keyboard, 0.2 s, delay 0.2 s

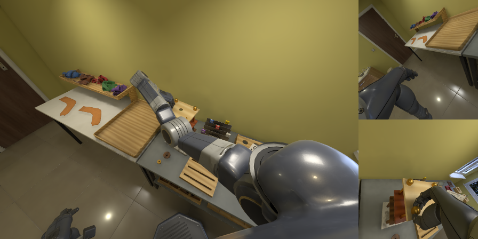R -76 473 560, 0 100 0, 95 0 32, 15, tips 14 31 124, 24 62 126, 5 61 124, -10 42 56, -22 42 51. L -380 606 28, -9 99 10, 67 13 -73, 96, tips 15 12 123, 21 -106 124, 4 -106 125, -13 -107 122, -28 -104 102. Base. Head -26 46. Camera 860, 0 72 70, 100 0 0

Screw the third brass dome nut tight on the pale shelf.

R> q9 z2 thumb -2 -9 2 index 1 7 2 middle 0 4 1
